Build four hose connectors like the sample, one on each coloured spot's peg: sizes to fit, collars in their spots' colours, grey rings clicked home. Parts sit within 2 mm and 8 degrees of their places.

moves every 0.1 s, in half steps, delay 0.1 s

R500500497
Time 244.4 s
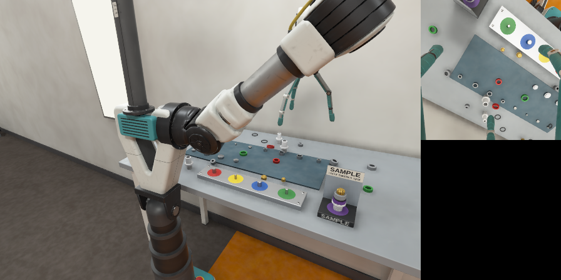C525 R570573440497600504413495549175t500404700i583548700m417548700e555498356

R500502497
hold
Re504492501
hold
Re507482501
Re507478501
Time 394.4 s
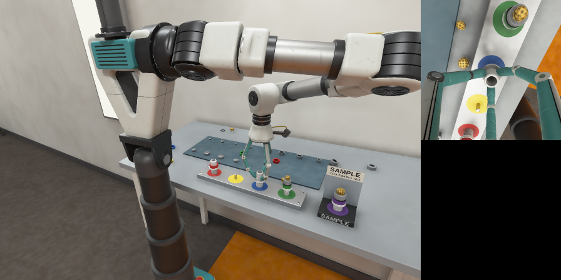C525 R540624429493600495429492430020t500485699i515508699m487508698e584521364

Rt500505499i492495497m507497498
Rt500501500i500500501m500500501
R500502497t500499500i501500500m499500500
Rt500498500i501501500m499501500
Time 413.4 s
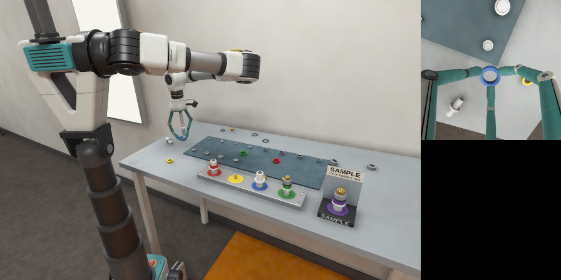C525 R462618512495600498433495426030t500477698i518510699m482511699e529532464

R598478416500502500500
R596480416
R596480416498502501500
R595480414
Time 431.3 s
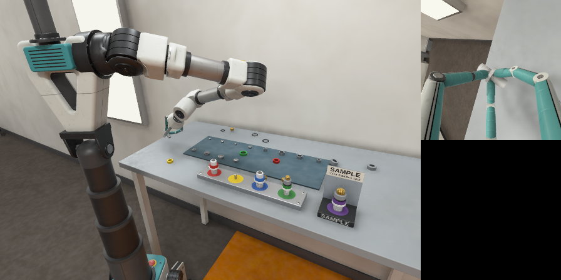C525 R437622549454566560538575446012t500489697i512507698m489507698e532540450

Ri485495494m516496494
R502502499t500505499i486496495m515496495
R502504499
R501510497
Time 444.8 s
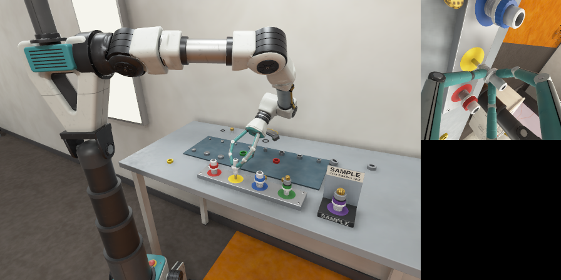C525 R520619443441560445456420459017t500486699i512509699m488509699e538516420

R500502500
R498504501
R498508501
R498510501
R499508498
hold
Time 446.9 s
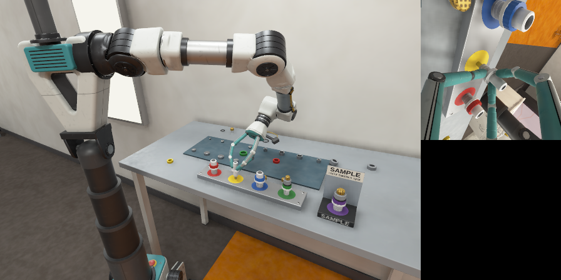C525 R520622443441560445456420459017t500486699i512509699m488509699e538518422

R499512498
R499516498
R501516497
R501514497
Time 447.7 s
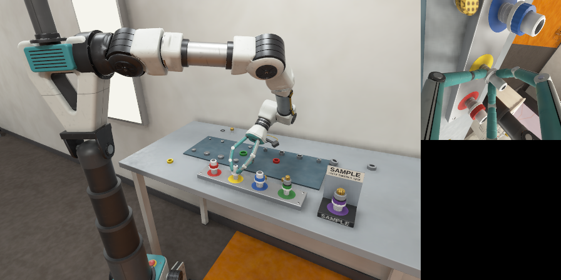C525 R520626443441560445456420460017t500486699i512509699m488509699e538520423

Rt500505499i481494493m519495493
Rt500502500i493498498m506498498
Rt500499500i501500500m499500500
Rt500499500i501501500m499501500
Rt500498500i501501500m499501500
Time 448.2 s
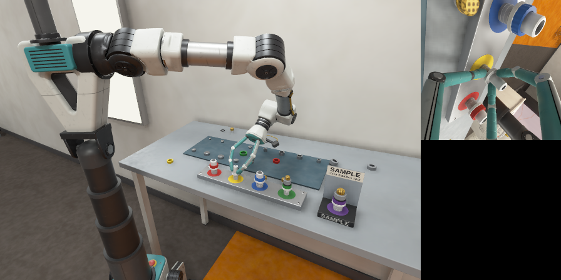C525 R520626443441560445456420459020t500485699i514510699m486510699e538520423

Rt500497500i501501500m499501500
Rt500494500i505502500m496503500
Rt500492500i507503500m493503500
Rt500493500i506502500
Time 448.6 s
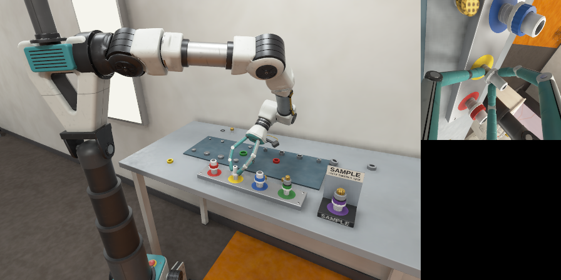C525 R520626443441560445456420459028t500480699i517512699m483512699e538520423

hold
Rm498500500
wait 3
R505494504
R510486511
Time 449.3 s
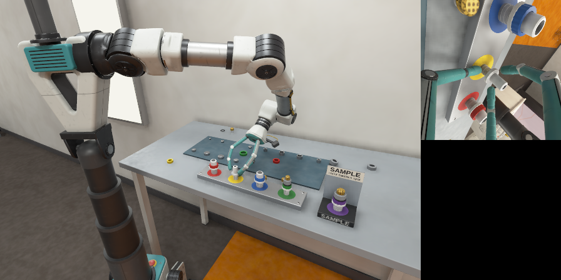C525 R520626443441560445456420459039t500475699i522513699m478513699e538520423

R520474521
R529464530
R533450546
R526440563
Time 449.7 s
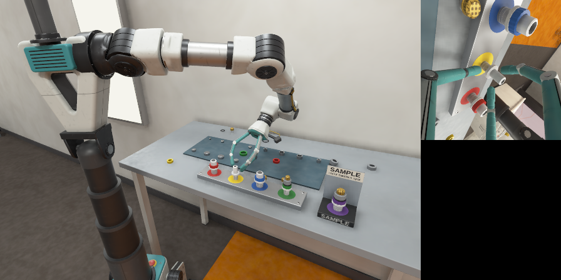C525 R523622447441560446456420459039t500475699i522513699m478513699e538520424

R493442572505500497500
R453452579510498493500
R420464576514496488500
R403472574519494485500t500496500i504501500m497501500
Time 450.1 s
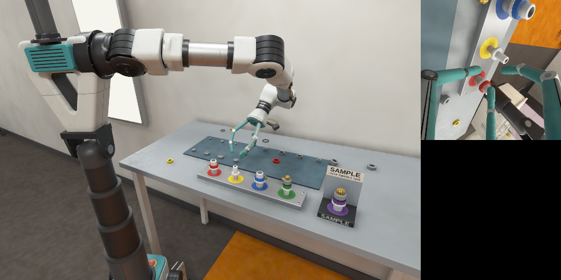C525 R523614457442562447455421458039t500475699i522513699m478513699e538520426

R395476571523492483500i504502500
R393480568524492481500m497501500
R388488562527492479500
R382496555529492478500
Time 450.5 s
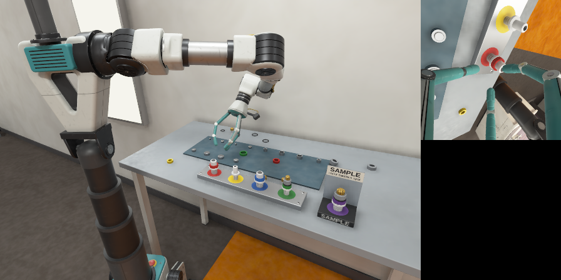C525 R506611471452574453449433446046t500471699i526515699m474514699e538518426

R378502547531492477500
R374506539531492477500
R374510535531492477500
R375516532532492479500
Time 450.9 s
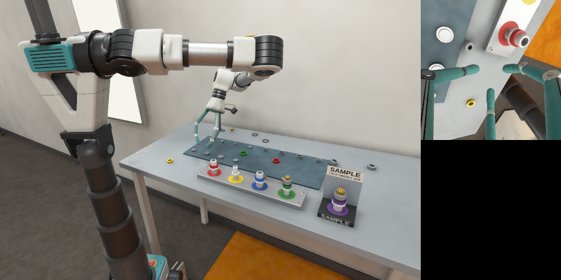C525 R488613480466587464444450434047t500471699i526515699m474515699e538519429

R375518530532492479500e492534563
R375520530532492479500
R375520530529492478500
R375522530527492479500
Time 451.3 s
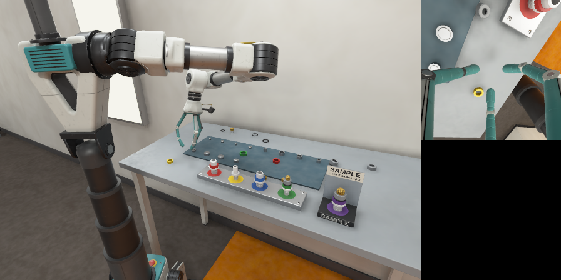C525 R472616485477594476443467425047t500471699i526515699m474515699e537525438

R382528526526492480500
R395536519525492482500
R417544510521494484500
R440546502519496488500
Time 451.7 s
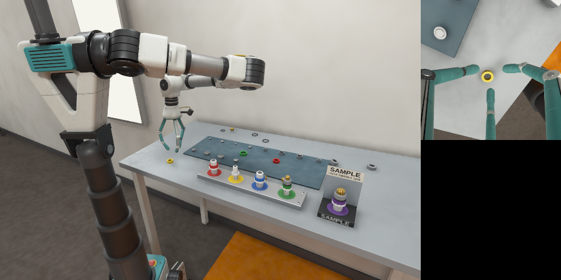C525 R452622492491599490444486419047t500471699i526515699m474515699e531536456

R463540499513496491500e470536545
R478530496
hold
hold
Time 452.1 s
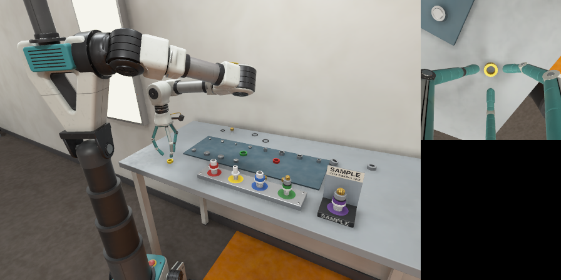C525 R446628493496600497445495417047t500471699i526515699m474515699e526543465

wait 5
R503502496
hold
hold
R504500498
hold
hold
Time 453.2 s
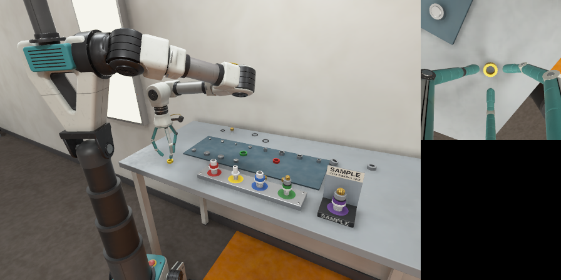C525 R445629493496600497445495417047t500471699i526515699m474515699e525544465

R502504499
R502510499
R502522499
R503530501
R503536501
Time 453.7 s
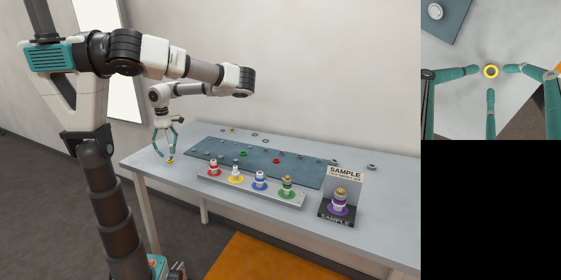C525 R445631493496600497445495417047t500471699i526515699m474515699e525544465

R503536501
R504530498
R503522496
hold
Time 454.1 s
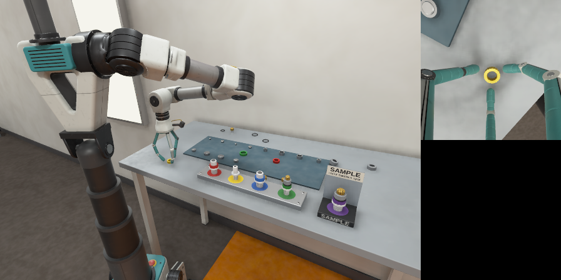C525 R446636493496600497445495417047t500471699i526515699m474515699e525546465

hold
R502502499
R502502499t500502500i498499500m502499500
Rt500507500i493496500m507496500
Ri494496500m506497500
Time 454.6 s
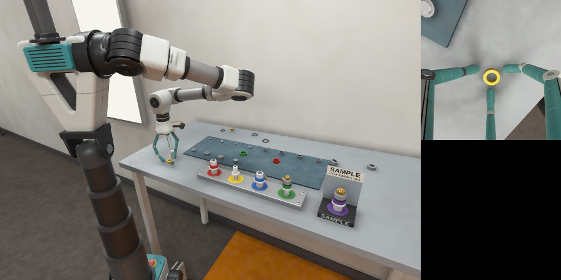C525 R446637493496600497445495417046t500471699i526515699m474514699e524547464

Rt500507499i491494498m509495498
Rt500501500i499499500m501500500
Rt500503501i497498501m503498501
Rt500503499i495497499m505497499
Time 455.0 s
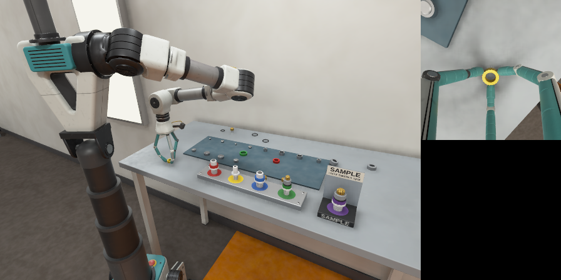C525 R446637493496600497445495417028t500479699i518510699m482510698e524547464

Rt500516495i480489493m520489493
Rt500525490i469482485m531482485
Rt500522492i471484487m529484487
Rt500519494i473485488m528483488
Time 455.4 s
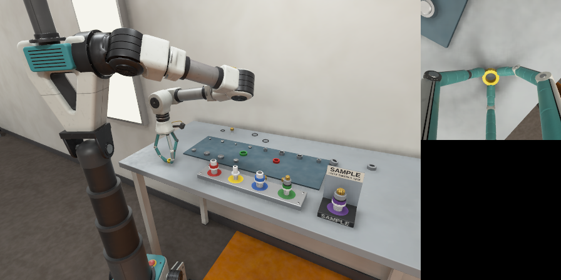C525 R446637493496600497445495417024t500482698i516509699m484510699e524547464

Rt500518494m526483488
hold
Ri474486489
hold
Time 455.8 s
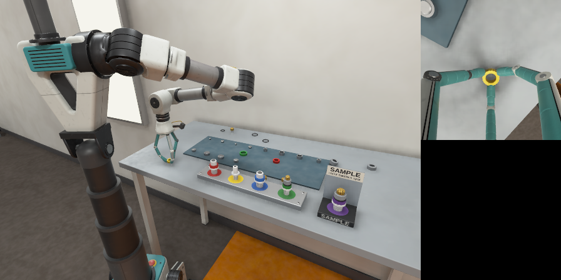C525 R446637493496600497445495417023t500482698i515509699m484510699e524547464

R501498497
R504490498500502500500t500517494m527484488
R504480498
R506464499500504500500
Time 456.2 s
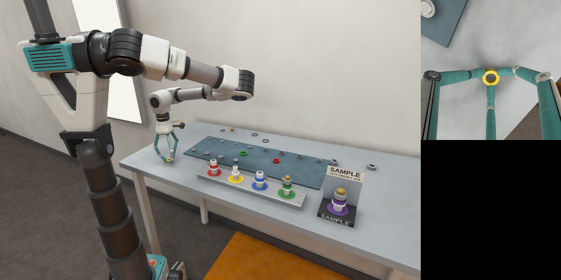C525 R446636493496600497445495417024t500482698i515509699m484510699e524547464

R508448498
R518432495500504500500
R529420491498504501500
R555422484498506501500
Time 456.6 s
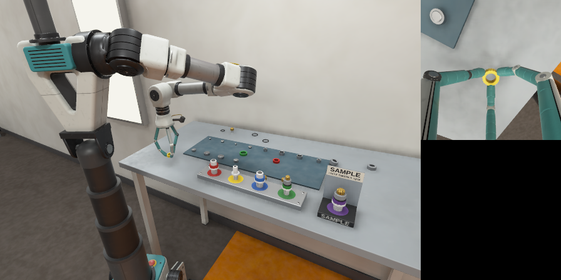C525 R447628493496600497443495418024t500482698i515509699m484510699e526544464

R580430476
R598448467500506500500
R607462462500506500500
R612472459500506500500t500517495i474487489
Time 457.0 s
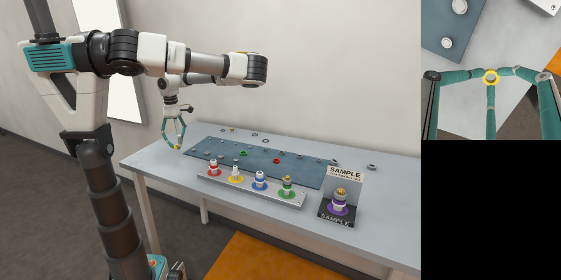C525 R459617489495600497440495420024t500482698i515509699m484510699e533533452

R615474460498506501500
R615476457498506501500
R614478455500506500500
R613480449500506500500
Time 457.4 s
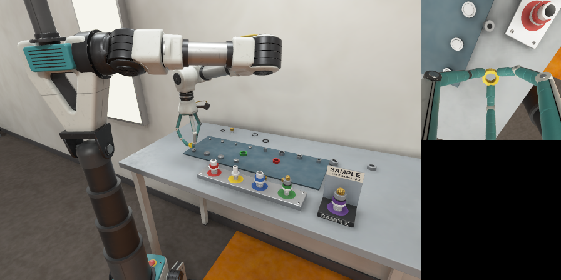C525 R477613483495600496438494422024t500482698i515509699m484509699e538519431

R610484442500506500500e486416370
R601488431500506500500e475420375
R594494421500506500500
R586500414500508500500t500516495i475488489m526485488
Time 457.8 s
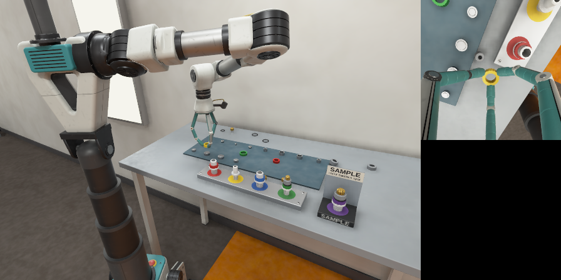C525 R492611475495600496436494424024t500482698i515509699m484509699e536505410

R581504410
R580506408500506500500
R579508409500506500500
R575510411500506500500t500517495i474487489m528485488e450446427
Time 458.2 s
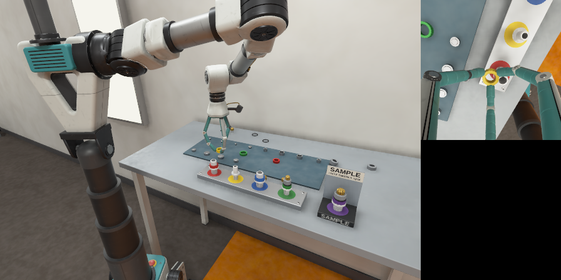C525 R507611459494600496433493426024t500482698i515509698m483509699e529493393

R567514417500506500500e456458437
R556520430e467472454
R541524445500504500500e479484473
R526522459498504501500
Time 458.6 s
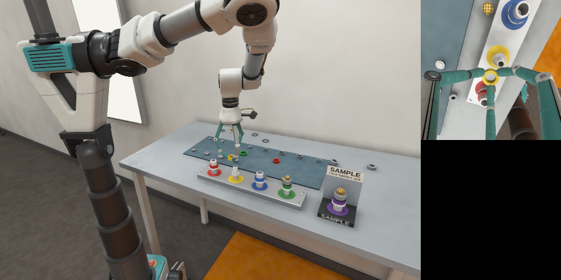C525 R517613447494600496431493428024t500482698i515509698m483509699e522485382

R517518473i475488490m527485488
R509512484
hold
Rt500516495i476488490m526486489
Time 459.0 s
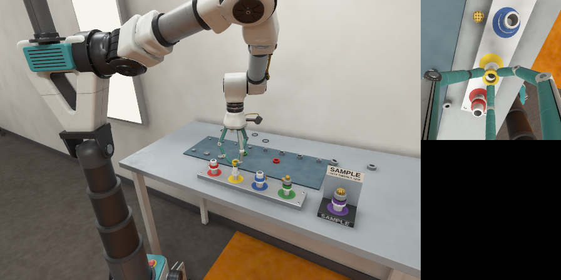C525 R519616442494600496430493429024t500482698i515509698m483509699e521484381

hold
R501500497
Rm527485488
hold
R498502496
R495502496
R495504496
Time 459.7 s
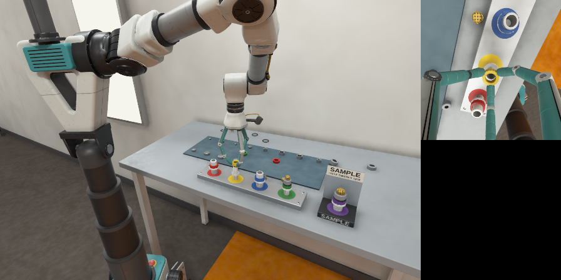C525 R520616442494600496430493429024t500482698i515509698m483509699e521484381

hold
hold
R499502498
hold
hold
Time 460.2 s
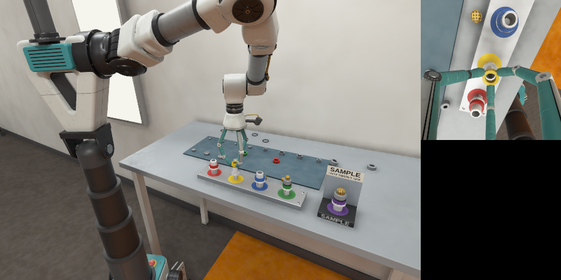C525 R519616441494600496430493429024t500482698i515509698m483509699e521484381

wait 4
R501504502
R503506501
R503508501
R502510499
R502512499
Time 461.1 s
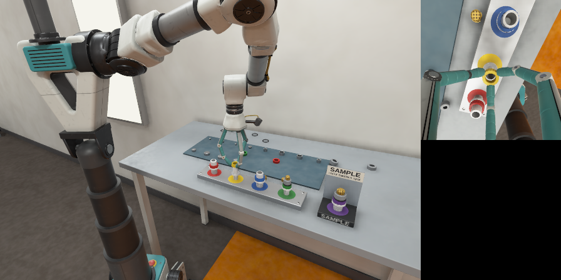C525 R519617442494600496430492429024t500482698i515509698m483509699e521484381

R501514497t499516496m528486488
R501516497
R499518498
R500520500t499515495m526486488
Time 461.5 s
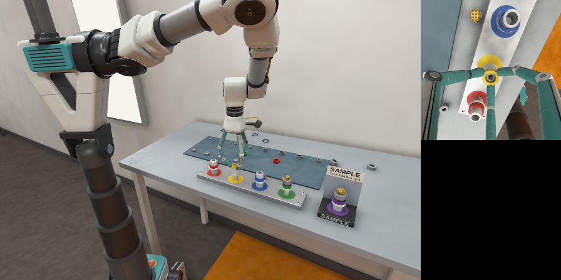C525 R519619442494600496429493429024t500482699i515509698m484510699e522485382

R500522500t499514496i478490492m524487490
R502522499t499513496i479491492m523488490
R502520499t499512496i480491492
R502514499t499512497i480491493m522488491
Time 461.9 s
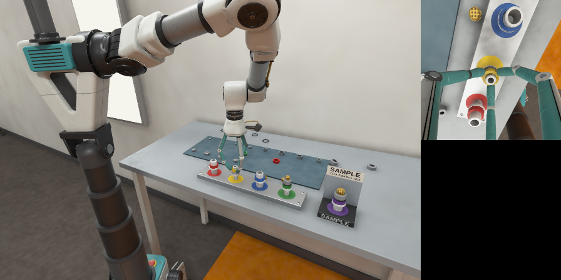C525 R519623442494600496430492429024t500482699i515509698m484510699e523487384

R501510497t499511497
hold
Rt499512496i481492493m521489491
hold
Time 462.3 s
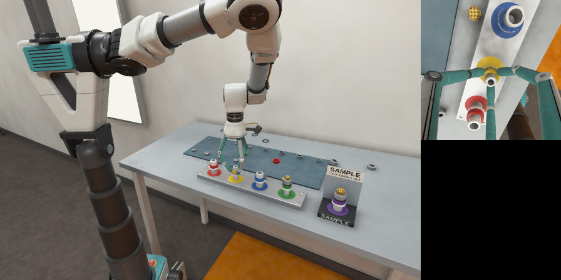C525 R519624442494600496430493429024t500481699i515509699m484509699e524487385

Rt499511497
Rt499511497
Rt499512497i480491493m522488491
Rt499509498i485493495m517491494
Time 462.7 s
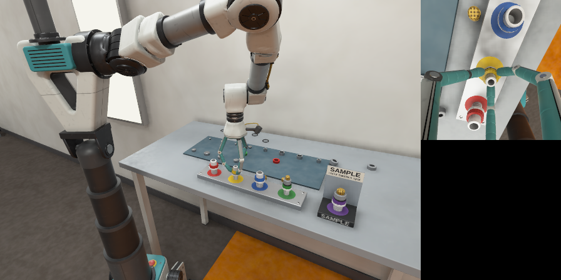C525 R519624441494600496430493429024t500481699i515509699m484509698e524487385

Rt500503499i495498498m506497498
R502502499t500500499i500501500m500501500
Rt500499500i501501500m499501500
Rt500498500i501501500m499501500
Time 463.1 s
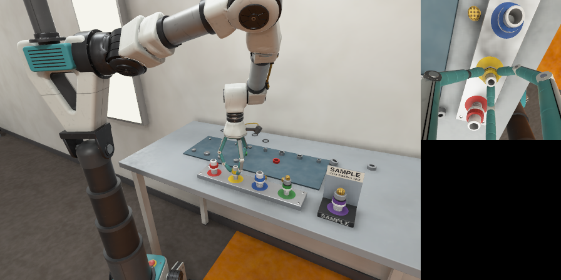C525 R519624442494600496430493429027t500480699i517510699m482510699e524487385

Rt500498500i502501500m498501500
Rt500494500i505503500m495502500
Rt500494500i506504500m495503500
hold
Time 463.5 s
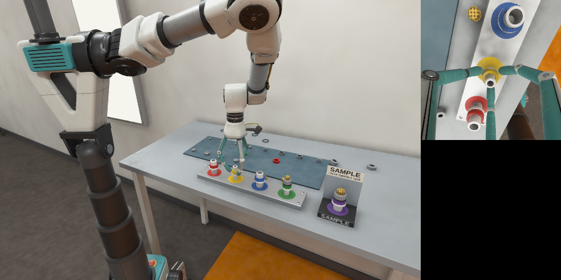C525 R519624441494600496430493429036t500475699i521512699m478512699e524487385

hold
Rt500499501i501500501
Rm499500501
R499500498i501500500
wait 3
R502492499
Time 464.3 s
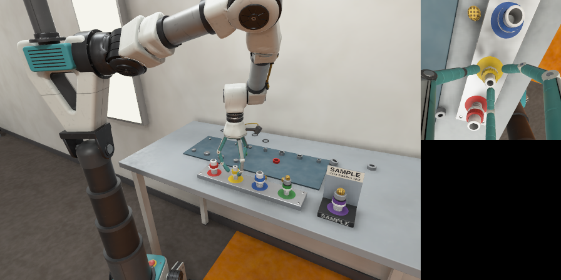C525 R519624441494600496430493429044t500472700i525514699m475514700e524487385

R502480499
R502462499
R499446503e475480470
R498434522500504500500
